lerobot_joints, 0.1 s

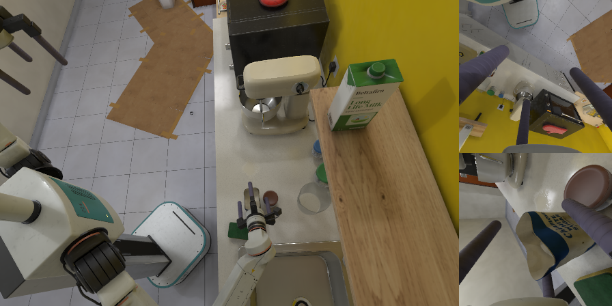R joints 153 115 23 111 95 60 -41, 557 -391 1035, 55 64 -53, 48 -76 -43, 116. L joints 170 27 61 79 49 -163 124, 369 136 1604, 0 0 -100, 0 100 0, 116. Torso joints 846. Camera 422 -564 2013, 20 35 -91, 67 -73 -13
{"right_j1.pos": 153.0, "right_j2.pos": 115.1, "right_j3.pos": 23.3, "right_j4.pos": 110.9, "right_j5.pos": 95.3, "right_j6.pos": 59.7, "right_j7.pos": -41.1, "right_grip.pos": 100, "left_j1.pos": 170.0, "left_j2.pos": 27.2, "left_j3.pos": 61.4, "left_j4.pos": 79.3, "left_j5.pos": 48.7, "left_j6.pos": -163.1, "left_j7.pos": 123.9, "left_grip.pos": 100, "t1.pos": 846.3}

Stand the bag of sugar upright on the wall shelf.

{"right_j1.pos": 153.1, "right_j2.pos": 115.1, "right_j3.pos": 23.2, "right_j4.pos": 110.9, "right_j5.pos": 95.4, "right_j6.pos": 59.7, "right_j7.pos": -41.1, "right_grip.pos": 65, "left_j1.pos": 169.9, "left_j2.pos": 27.2, "left_j3.pos": 61.4, "left_j4.pos": 79.2, "left_j5.pos": 48.7, "left_j6.pos": -163.1, "left_j7.pos": 123.9, "left_grip.pos": 100, "t1.pos": 846.3}
